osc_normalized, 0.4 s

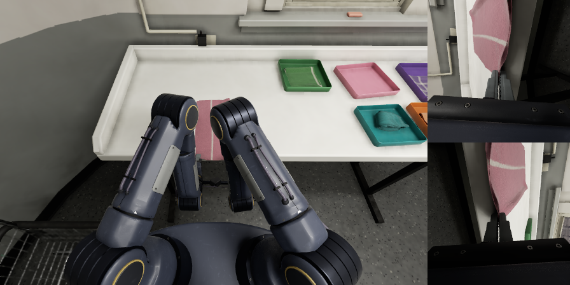R 460 -78 8, 93 5 -37, 37 0 93, 2. L 463 65 9, 93 -6 -37, -37 0 -93, 2. Base. Head 0 56. Camera 44 0 749, 56 0 -83, 0 -100 0

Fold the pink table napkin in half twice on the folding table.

[0.023, 0.000, 0.109, 0.000, 0.196, -0.001, 0.98, 0.025, 0.006, 0.107, -0.002, 0.201, -0.006, 1.00, 0.000, 0.000, 0.000, 0.000, 0.000]
